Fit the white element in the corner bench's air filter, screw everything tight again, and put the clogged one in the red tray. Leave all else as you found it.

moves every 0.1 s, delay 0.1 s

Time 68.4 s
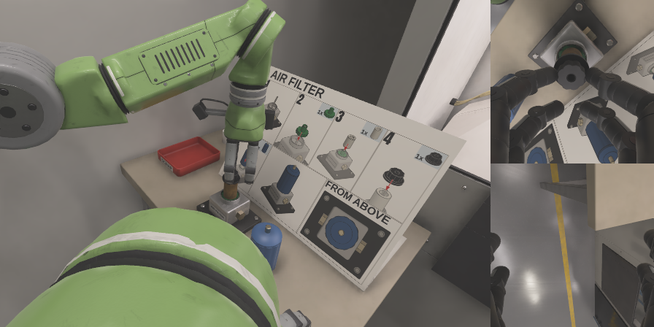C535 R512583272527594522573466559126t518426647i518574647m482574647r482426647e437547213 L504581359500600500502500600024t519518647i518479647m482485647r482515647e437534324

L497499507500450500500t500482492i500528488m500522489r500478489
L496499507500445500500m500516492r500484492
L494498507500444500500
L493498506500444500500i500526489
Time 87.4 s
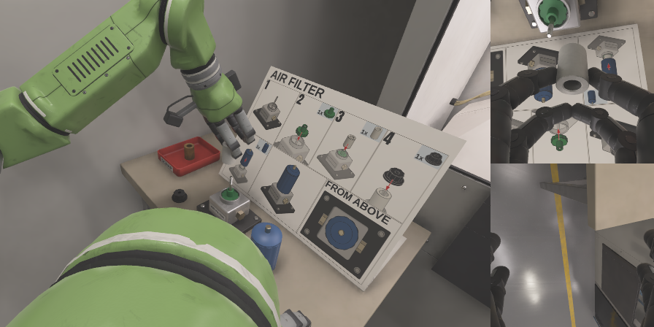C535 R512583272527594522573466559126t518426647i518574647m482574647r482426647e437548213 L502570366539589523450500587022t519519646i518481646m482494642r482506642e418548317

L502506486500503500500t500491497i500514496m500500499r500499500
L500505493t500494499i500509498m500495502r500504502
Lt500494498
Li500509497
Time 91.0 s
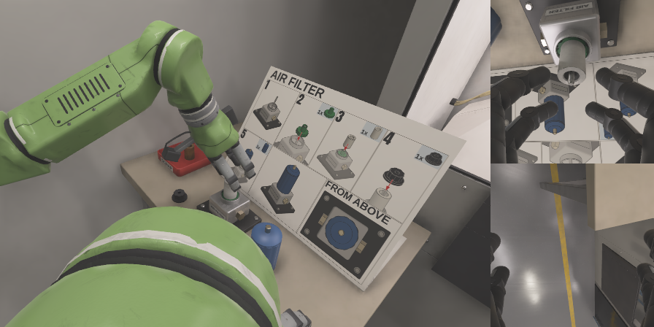C535 R512583272527594522573466559126t518426647i518574647m482574647r482426647e437548213 L500581360539590521450502586043t519530647i518471647m482476646r482524646e412551312

L469497516492497512500r500503500
L465510524490493516500m500498500
L464519527489491518500r500501500
L467527526490492518500m500499500
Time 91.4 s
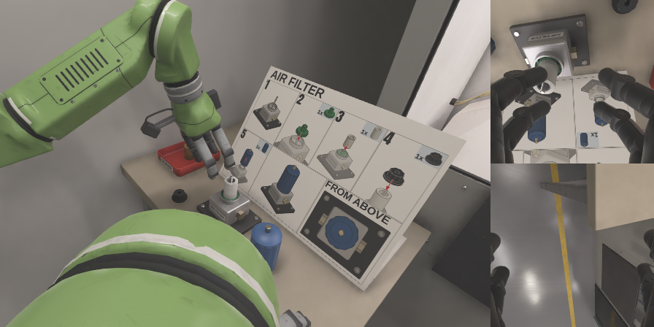C535 R512583272527594522573466559126t518426647i518574647m482574647r482426647e437548213 L488580365524596513446502584046t519531647i518469647m482470647r482530647e414548316

L472532522492493515500
L479534515495495511500
L487531508497497507500
L493524503
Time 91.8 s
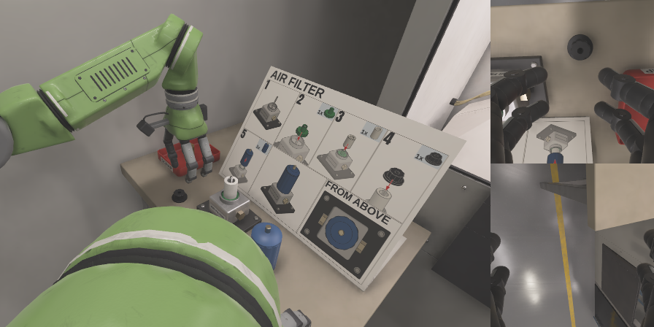C535 R512583272527594522573466559126t518426647i518574647m482574647r482426647e437548213 L475593374503600501437501578046t519531647i518469647m482469646r482531647e417546322

L497515500500499501500
L499507499
L500502499
hold
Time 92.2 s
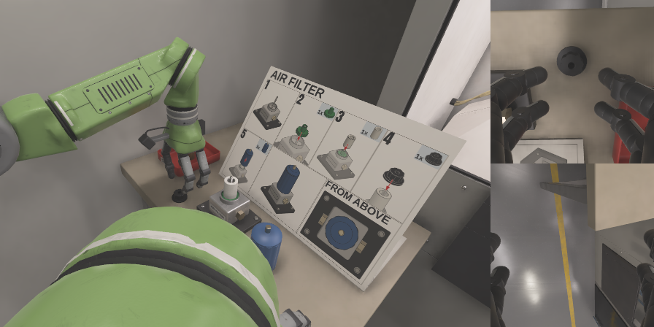C535 R512583272527594522573466559126t518426647i518574647m482574647r482426647e437548213 L474600375500600500436500577046t519531647i518469647m482469647r482531647e417547323

hold
L500502499500508500500t500497500i500503500m500503500r500497500
L500506498500514500500t500495500i500505500m500505500r500495500
L500512497500514499500t500495500r500495500
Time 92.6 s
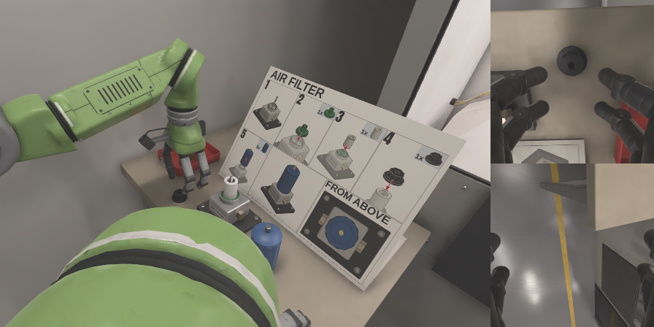C535 R512583272527594522573466559126t518426647i518574647m482574647r482426647e437548213 L474601375500600500439500580045t519531647i518470647m482469647r482530647e417548323

L500516498500510499500t500498499r500496499
L500514498500506500500t500493499i500510498m500510498r500490498
L500509499t500498500i500502500m500502500r500497500
L499505499t500495499i500507498m500507498r500493498
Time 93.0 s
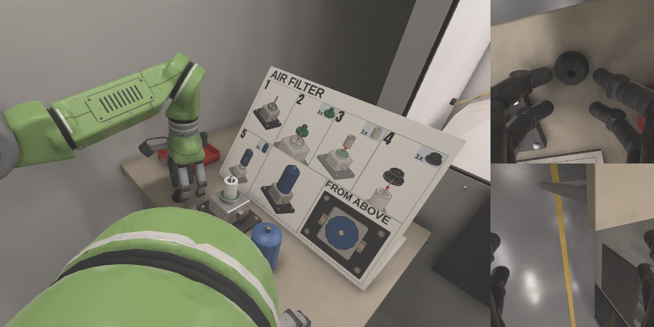C535 R512583272527594522573466559126t518426647i518574647m482574647r482426647e437548213 L474607374500600499453501588034t519525646i518475646m482475646r482524646e417549323

Lt500503501i500496501m500496501r500504501
hold
hold
Lt500494500i500505500m500505500r500495500
